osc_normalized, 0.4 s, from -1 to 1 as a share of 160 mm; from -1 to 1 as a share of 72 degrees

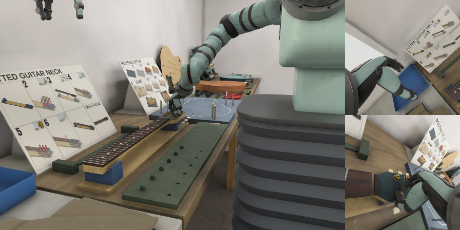R 441 -288 48, 0 0 -100, 71 -70 0, 3, tips 14 27 91, 16 48 92, 6 38 53. L 502 254 389, 0 0 -100, -100 0 0, 70, tips 12 2 105, 18 -80 105, 3 -81 105. Base. Camera 77 774 329, 32 -92 -24, -94 -33 0

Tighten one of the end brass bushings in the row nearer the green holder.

[0.000, 0.001, 0.000, 0.000, 0.001, -0.067, 1.00, 0.000, 0.000, 0.000, 0.000, 0.000, 0.000, 0.000, 0.000, 0.000, 0.000, 0.000, 0.000, 0.000, 0.000, 0.000, -0.73, 0.000, 0.000, 0.000, 0.000, 0.000, 0.000, 0.000, 0.000, 0.000, 0.000, 0.000, 0.000]
